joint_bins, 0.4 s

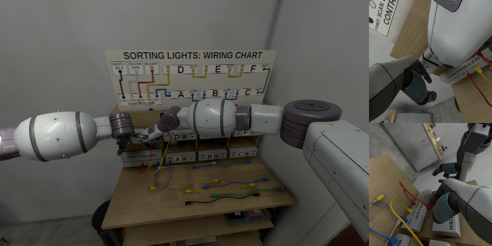R joints 105 20 -101 89 87 -35 -33, 750 175 229, 45 6 -89, -10 99 1, 0, tips 22 47 152, 24 73 154, 9 56 78. L joints 103 55 -97 113 40 -91 70, 710 332 242, -1 38 -92, -96 -27 -10, 16, tips 21 -33 153, 23 -84 155, 9 -54 92. Torso joints 540. Base. Head 0 29. Camera 156 0 695, 88 0 -48, 0 -100 0

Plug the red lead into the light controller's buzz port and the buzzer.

126 127 130 122 134 125 116 0 128 128 128 128 128 128 128 128 128 128 128 128 128 128 128 128 34 128 128 128 128 128 128 128 128 128 128 128 128 128 128 128
